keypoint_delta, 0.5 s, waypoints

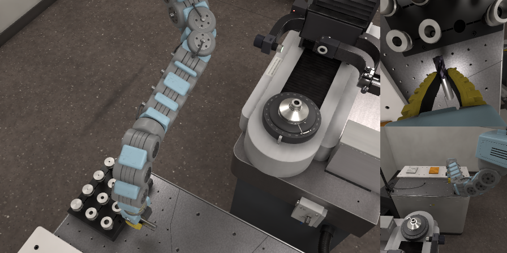R -170 1124 394, 0 100 0, 49 0 87, 15. Base. Camera 1167, -1 83 56, 100 1 0

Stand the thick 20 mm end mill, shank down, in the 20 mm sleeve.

R588430544568495503577483472 B500500500
